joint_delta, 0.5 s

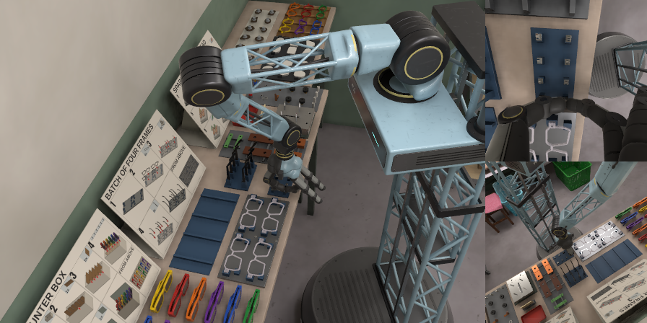R joints -3 86 -26 128 -40 -41 -124, 346 -174 26, 0 -1 -100, -92 38 0, 0, tips 0 -12 158, 30 124 158, 0 9 160, -30 124 158. Torso joints 857. Camera 532 1026 1390, -3 -71 -71, -99 11 -7

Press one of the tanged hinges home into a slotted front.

R500502500498501499500500t500503499i500488510m500495497r500488510
